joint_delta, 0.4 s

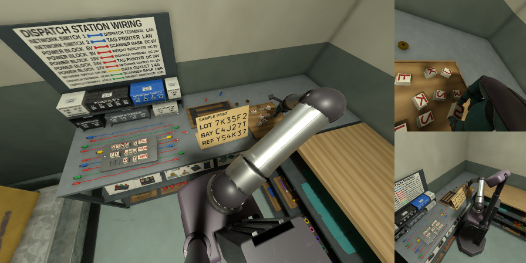R joints 72 55 18 73 -21 17 4, 413 -575 99, 0 0 -100, 62 -79 0, 12, tips 15 26 124, 15 64 125, 7 44 69, -10 40 61, -21 39 55. Torso joints 758. Base. Camera 10 127 772, 54 -18 -83, -32 -95 0

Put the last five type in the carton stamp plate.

R624392704607493576335488t502516495i503483495m500500495r500501497l500501497 B500500500
